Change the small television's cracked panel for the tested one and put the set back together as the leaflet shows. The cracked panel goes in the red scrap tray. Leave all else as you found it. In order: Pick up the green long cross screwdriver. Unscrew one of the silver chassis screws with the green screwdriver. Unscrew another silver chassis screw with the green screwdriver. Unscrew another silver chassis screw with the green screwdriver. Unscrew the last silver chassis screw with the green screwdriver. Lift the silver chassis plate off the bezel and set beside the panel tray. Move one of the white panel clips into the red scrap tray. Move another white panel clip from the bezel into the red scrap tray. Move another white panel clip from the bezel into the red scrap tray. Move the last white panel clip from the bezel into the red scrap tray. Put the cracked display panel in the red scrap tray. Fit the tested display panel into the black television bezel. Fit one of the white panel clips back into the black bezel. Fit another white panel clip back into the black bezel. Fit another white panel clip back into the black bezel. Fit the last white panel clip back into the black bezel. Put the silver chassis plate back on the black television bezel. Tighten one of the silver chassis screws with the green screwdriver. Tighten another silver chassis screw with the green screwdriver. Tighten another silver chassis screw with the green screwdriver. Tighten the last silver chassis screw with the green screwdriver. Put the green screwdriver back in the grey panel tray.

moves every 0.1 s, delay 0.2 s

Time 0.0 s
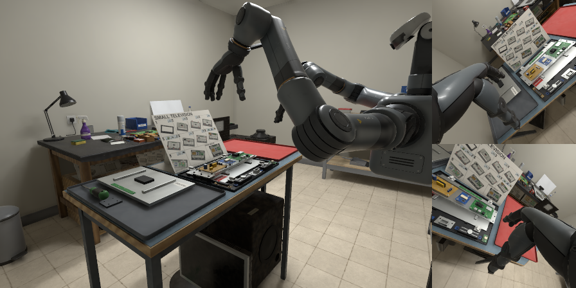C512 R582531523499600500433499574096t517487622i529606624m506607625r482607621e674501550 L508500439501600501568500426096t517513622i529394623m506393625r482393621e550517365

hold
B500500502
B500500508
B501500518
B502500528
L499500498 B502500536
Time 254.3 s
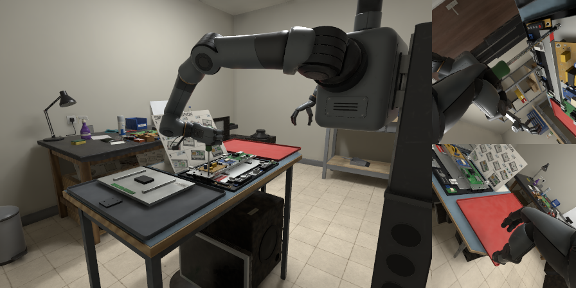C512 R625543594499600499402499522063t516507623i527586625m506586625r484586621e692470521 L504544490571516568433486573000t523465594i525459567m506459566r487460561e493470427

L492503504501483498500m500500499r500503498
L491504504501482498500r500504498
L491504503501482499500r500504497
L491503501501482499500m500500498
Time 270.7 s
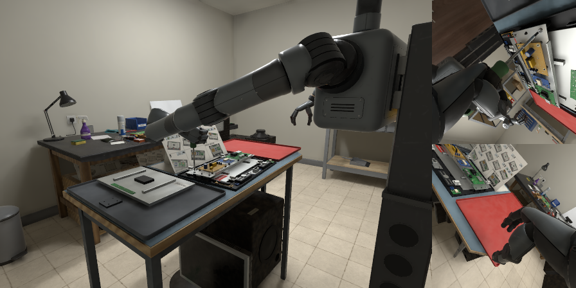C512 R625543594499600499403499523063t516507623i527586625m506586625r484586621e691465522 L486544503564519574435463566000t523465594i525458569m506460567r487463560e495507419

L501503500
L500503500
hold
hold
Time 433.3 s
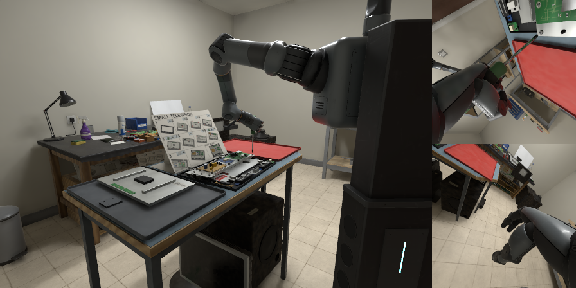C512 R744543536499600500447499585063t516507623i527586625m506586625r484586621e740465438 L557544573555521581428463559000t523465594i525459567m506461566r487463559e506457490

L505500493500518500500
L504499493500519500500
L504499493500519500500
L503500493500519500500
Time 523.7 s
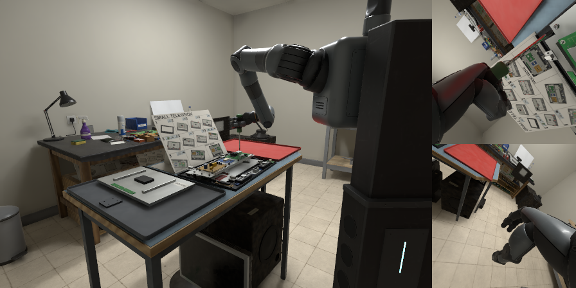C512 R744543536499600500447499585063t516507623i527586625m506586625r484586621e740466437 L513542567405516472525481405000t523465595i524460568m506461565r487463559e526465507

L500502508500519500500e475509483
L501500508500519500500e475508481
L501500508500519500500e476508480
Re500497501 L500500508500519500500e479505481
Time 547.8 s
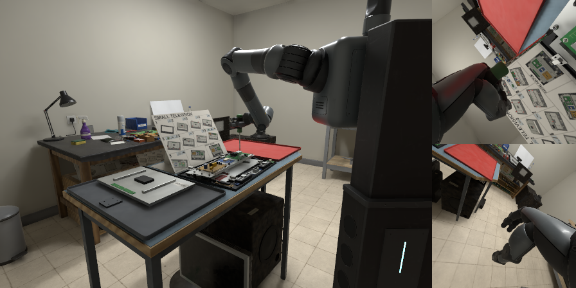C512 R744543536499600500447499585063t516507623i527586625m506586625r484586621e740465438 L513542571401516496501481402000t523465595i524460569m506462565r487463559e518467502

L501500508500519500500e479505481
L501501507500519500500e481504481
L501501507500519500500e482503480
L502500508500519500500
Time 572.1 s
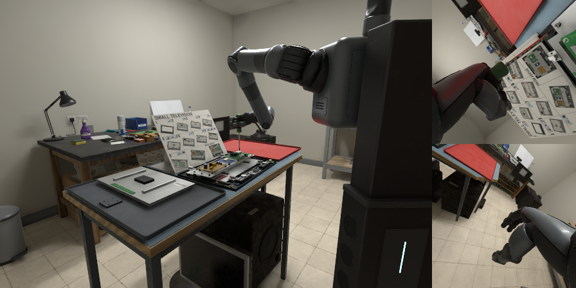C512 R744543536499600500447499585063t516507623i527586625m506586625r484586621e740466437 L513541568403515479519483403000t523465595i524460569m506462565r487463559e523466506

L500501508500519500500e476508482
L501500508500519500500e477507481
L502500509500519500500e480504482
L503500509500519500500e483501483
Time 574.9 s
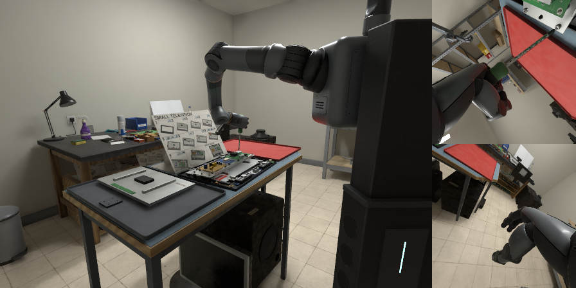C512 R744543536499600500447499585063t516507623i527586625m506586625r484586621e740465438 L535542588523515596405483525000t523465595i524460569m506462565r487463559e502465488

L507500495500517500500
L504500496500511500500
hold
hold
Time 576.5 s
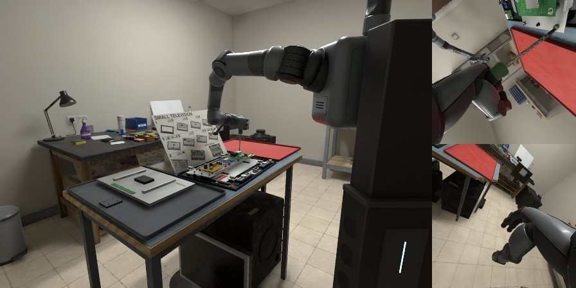C512 R744543536499600500447499585063t516507623i527586625m506586625r484586621e740465438 L541544586551515585417484553000t523465595i524460569m506462565r487463559e509471496

hold
L496502502500492500500
L493504504500484500500
L491504503500481500500
L491504502500481500500
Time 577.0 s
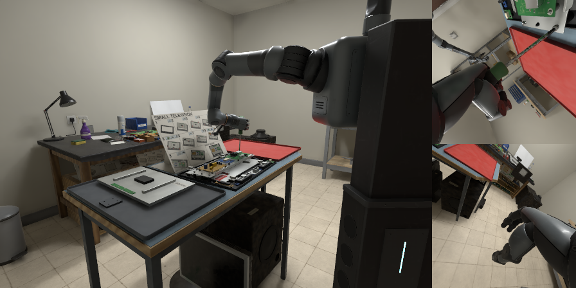C512 R744543536499600500447499585063t516507623i527586625m506586625r484586621e740465437 L540544586547515587414484549000t523465595i524460569m506462565r487463559e508470495

L491503502500481500500
L491503502501480500500
L491503502501480500500
L490503501500481500500
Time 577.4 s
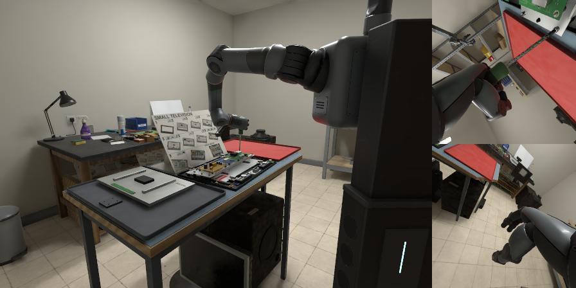C512 R744543535499600500447499585063t516507623i527586625m506586625r484586621e740465437 L536544588520516597404484523000t523465595i524460569m506462565r487463559e503467488

L490502500500481500500
L490501500501481499500
L490501499501481499500
L491501497501481500500e493510490
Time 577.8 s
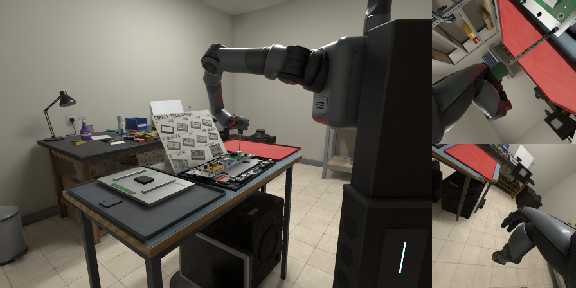C512 R744543535499600500447499585063t516507623i527586625m506586625r484586621e740465438 L531545589491516598402484494000t523465595i524460569m506462565r487463559e498467482

L491501497501480500500e496509494
L491501497501480500500e498508498
L491501496500480500500
L491501496500480500500
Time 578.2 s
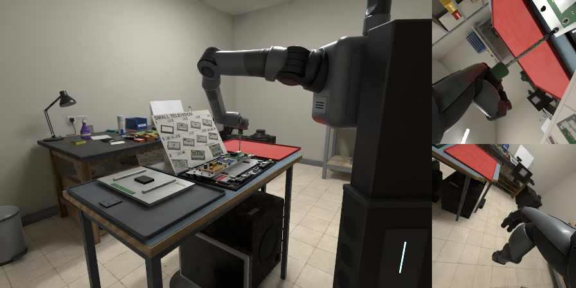C512 R744543536499600500447499585063t516507623i527586625m506586625r484586621e740465437 L526545588464515592407484466000t523465595i524460569m506462565r487463559e495471478

L491501495500480500500
L492500494500480500500
L492500493500480500500
L492500493500480501500
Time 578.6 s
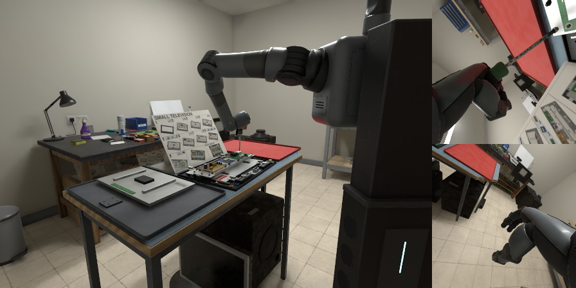C512 R744543536499600500447499585063t516507623i527586625m506586625r484586621e740465438 L521545586439515578421484441000t523465595i524460569m506462565r487463559e495474478

L493500493500480501500
L494500493500480500500e510505515
L494501492500480500500e511505516
L495501492500480501500
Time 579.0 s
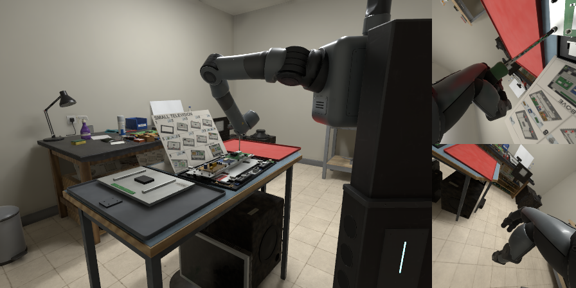C512 R744543536499600500447499585063t516507623i527586625m506586625r484586621e740465438 L517545582419515557441484421000t523465595i524460569m506462565r487463559e498476482

L495500491500480501500
L494500491500480500500
L495501491500480500500
L497501491499480501500
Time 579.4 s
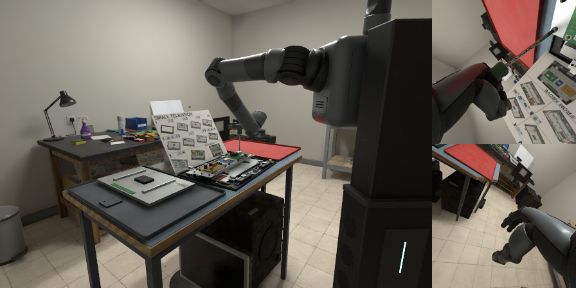C512 R744543536499600500447499585063t516507623i527586625m506586625r484586621e740465438 L514545578406515532466484407000t523465595i524460569m506462565r487463559e502479489

L498501490499480501500e515508516
L498501490500481500500
L499501489500481501500
L500501489499480501500
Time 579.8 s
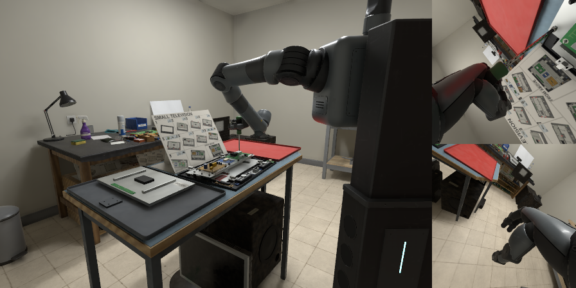C512 R744543535499600500447499585063t516507623i527586625m506586625r484586621e740465437 L512545573401515502495484401000t523465595i524460569m506462565r487463559e507483494

L501501490499481501500
L501501490499481501500
L502501491499481501500
L502502492499481501500e518507511
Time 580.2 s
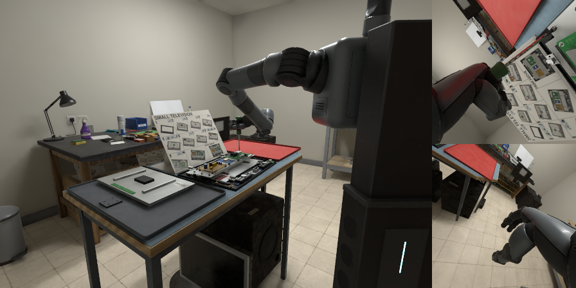C512 R744543536499600500447499585063t516507623i527586625m506586625r484586621e740466437 L512545567405516474524485404000t523465595i524460569m506462565r487463559e513487499

L504502492499481500500e524491517
L505502493499481500500e530479521
L505501493499481501500e532479520
L505500493499482501500e531484517
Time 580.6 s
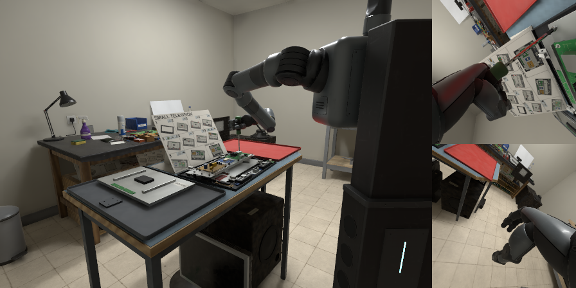C512 R744543535499600500447499585063t516507623i527586625m506586625r484586621e740465438 L514545562417516447550484415000t523465595i524460569m506462565r487463559e521488504

L505501494499482501500e531490514
L505501494499481500500e531495512
L505501494499481500500e531499509
L505501494499481500500e531503508
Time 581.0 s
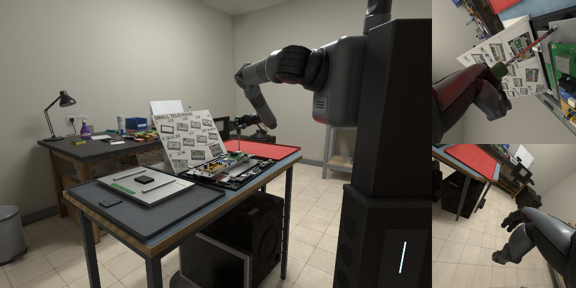C512 R744543536499600500447499585063t516507623i527586625m506586625r484586621e740465438 L517545558435515426573485433000t523465595i524460569m506462565r487463559e534481512

L506501495499481500500e533507506
L506501495499483500500e533511504
Re500498501 L505500497500490500500e521509502
Le509505501
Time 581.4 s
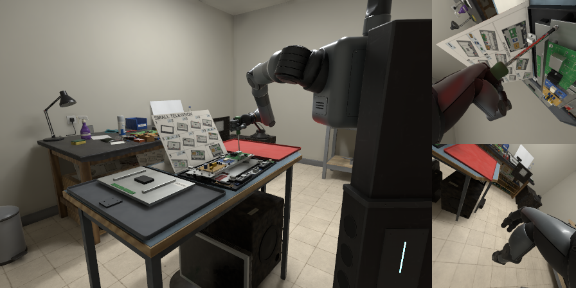C512 R744543536499600500447499585063t516507623i527586625m506586625r484586621e740466437 L521545555460515410589484457000t523465595i524460569m506462565r487463559e547481515

Re500502499
hold
L500500500499500500500
hold
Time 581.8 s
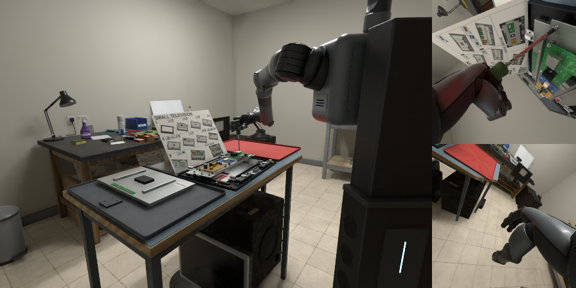C512 R744543536499600500447499585063t516507623i527586625m506586625r484586621e740464438 L523545554468516407593484466000t523465595i524460569m506462565r487463559e552483516

hold
L499496500500502500500
L497492500500505500500
L495492502500511500500
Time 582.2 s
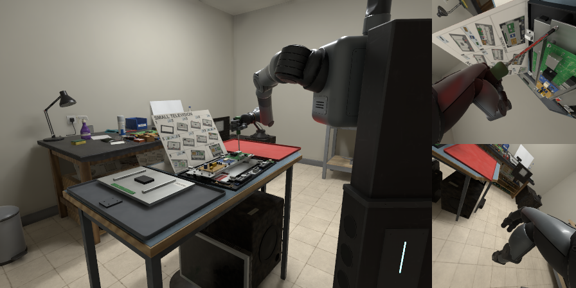C512 R744543536499600500447499585063t516507623i527586625m506586625r484586621e740465437 L523545554468515406593484466000t523465595i524460569m506462565r487463559e552484516

L494495504500516500500
L493497505500518500500
L493498506500519500500
L494499506500519500500e488482496
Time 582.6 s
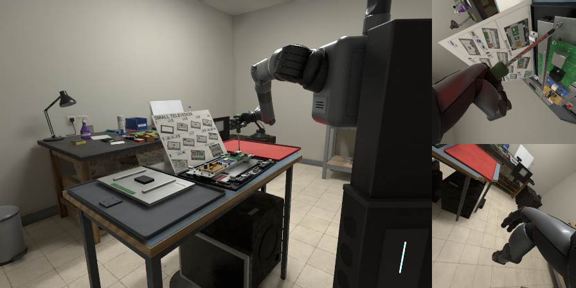C512 R744543536499600500447499585063t516507623i527586625m506586625r484586621e740465437 L520542556454515413586484452000t523465595i524460569m506462565r487463559e550475516

Re500501500 L494500506500519500500e487484496
L495500507500519500500e483488495
L496499508500519500500e478492494
L496501507500518499500e474496492
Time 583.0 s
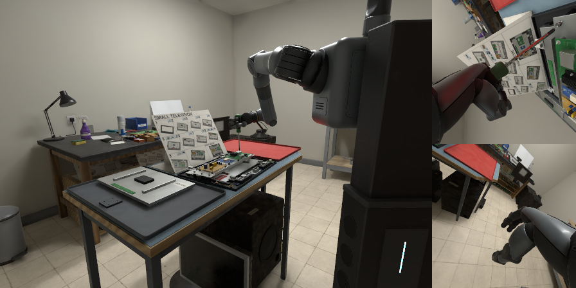C512 R744543536499600500447499585063t516507623i527586625m506586625r484586621e740466437 L517542559431514429569484429000t523465595i524460569m506462565r487463559e545467514

L496500507500518499500e473498490
Re500501500 L496500507500519500500e472500489
L497499508501519500500e472501488
L497500508501519500500e473503488
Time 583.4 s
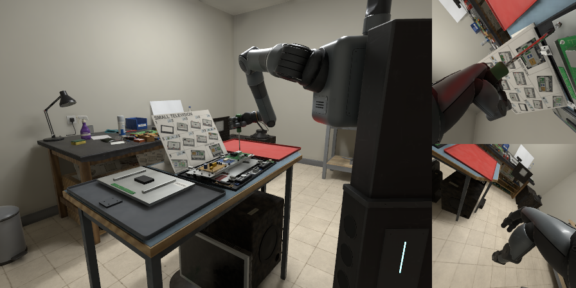C512 R744543536499600500447499585063t516507623i527586625m506586625r484586621e740466437 L514542563414515452546483413000t523465595i524460569m506462565r487463559e535465511

L498502508500519500500e474506487
L499501509500519500500e474506486
L498501508500518500500e474507484
L499500509500519500500e475507483
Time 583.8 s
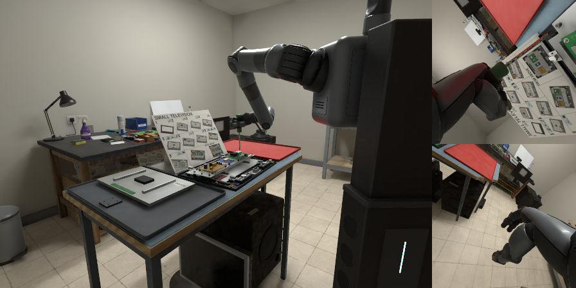C512 R744543536499600500447499585063t516507623i527586625m506586625r484586621e740465437 L513542568403515479519484403000t523465595i524460569m506462565r487463559e523466506

L501500509500519500500e476508482
L502499509500519500500e477508481
L501500509500519500500e479505481
L502500509500519500500e481504481
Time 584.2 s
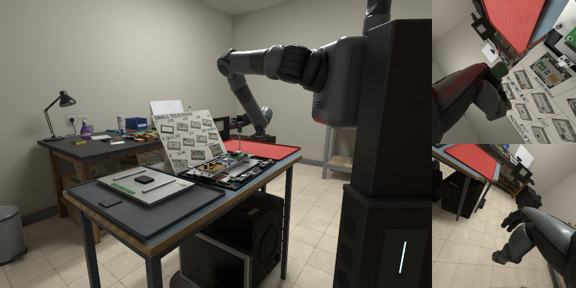C512 R744543536499600500447499585063t516507623i527586625m506586625r484586621e740465437 L513542573401515507491484402000t523465595i524460569m506462565r487463559e512469499

L502500508500519500500e483502482
L503500507500519500500
L503500507500519500500
L503501508500519500500e487501483
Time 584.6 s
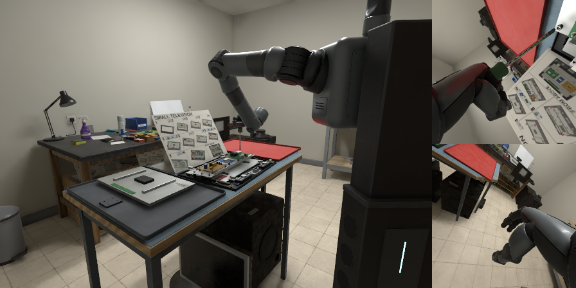C512 R744543536499600500447499585063t516507623i527586625m506586625r484586621e740465437 L515542578407515534464484408000t523465595i524460569m506462565r487463559e504471491

L504500508500519500500e487502482
L504501507500519500500
L505501506500520500500
L505501506500519500500
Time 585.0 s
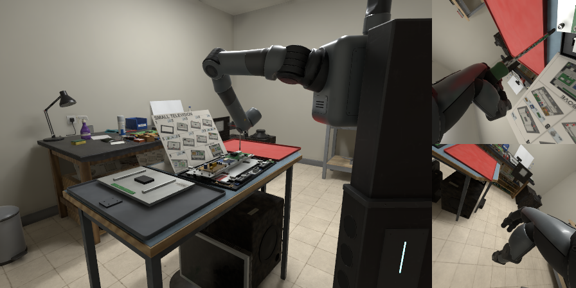C512 R744543536499600500447499585063t516507623i527586625m506586625r484586621e740465438 L517541583421514559439484422000t523465595i524460569m506462565r487463559e499470484

L505501505499519499500
L506501504499519499500
L506500504500519500500
L506500504500519500500e500495498
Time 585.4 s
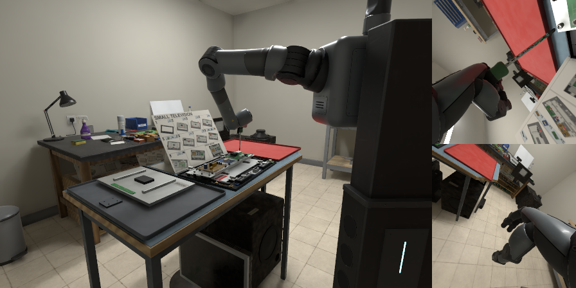C512 R744543536499600500447499585063t516507623i527586625m506586625r484586621e740465438 L521542586441514579419484443000t523465595i524460569m506462565r487463559e496470479

L506500504499519500500e502493502
L507500504499519500500e504492505
L507500503499519499500
L508500502499519500500
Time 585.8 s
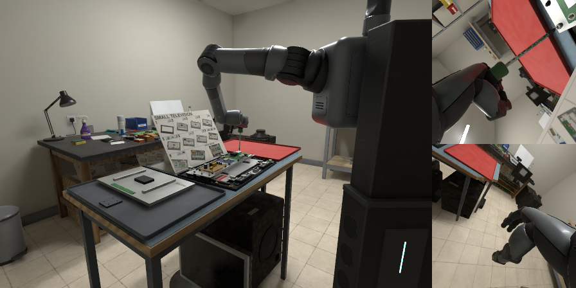C512 R744543535499600500447499585063t516507623i527586625m506586625r484586621e740465437 L526542588466514593407484468000t523465595i524460569m506462565r487463559e495468477

L508500501499519500500
L508500499499519500500
L508499498499519500500e507499511
L509499498499519500500e507502511
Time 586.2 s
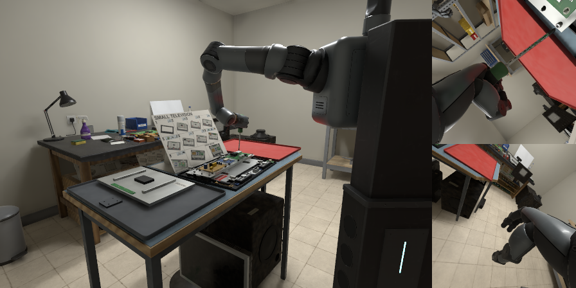C512 R744543536499600500447499585063t516507623i527586625m506586625r484586621e740465437 L530542589494514599401484496000t523465595i524460569m506462565r487463559e498465482

L509501498500519500500
L509501497500519500500
L509501496500519500500
L509501496500518500500
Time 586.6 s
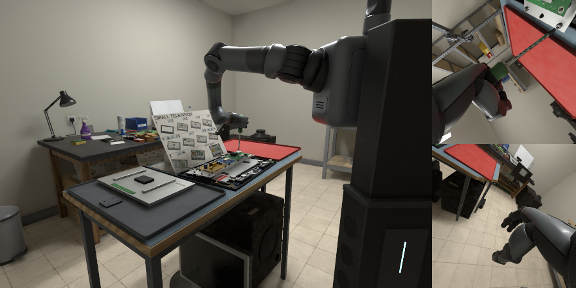C512 R744543536499600500447499585063t516507623i527586625m506586625r484586621e740465438 L535542588523514596404484525000t523465595i524460569m506462565r487463559e502466487

L508500495500517501500
L505500497500511501500
hold
hold
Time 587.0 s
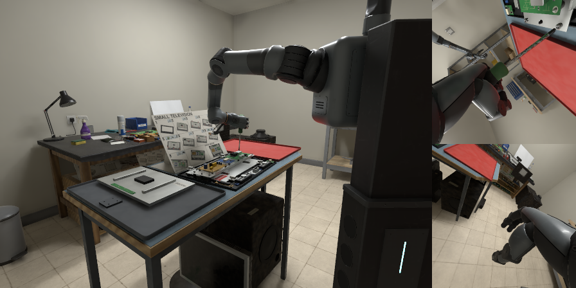C512 R744543536499600500447499585063t516507623i527586625m506586625r484586621e740465438 L540542586548515586415484550000t523465595i524460569m506462565r487463559e507469494

hold
hold
hold
L500500499500500499500
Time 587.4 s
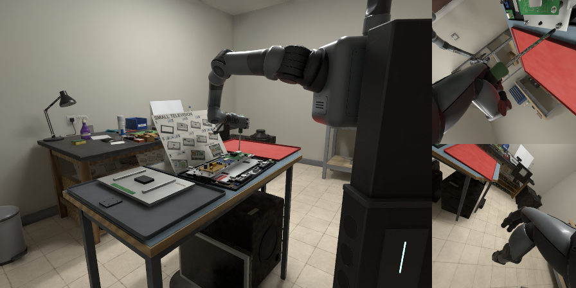C512 R744543536499600500447499585063t516507623i527586625m506586625r484586621e740465438 L541542585551515585417484553000t523465595i524460569m506462565r487463559e508470495

L500501499
L500502500500500499500
L500503500
L500503500
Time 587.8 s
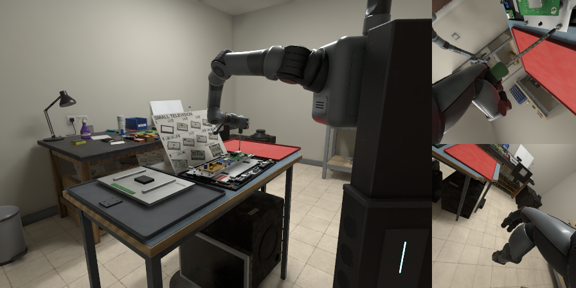C512 R744543536499600500447499585063t516507623i527586625m506586625r484586621e740465438 L541543585551514585417484553000t523465595i524460569m506462565r487463559e508470494

L500502500
hold
hold
hold
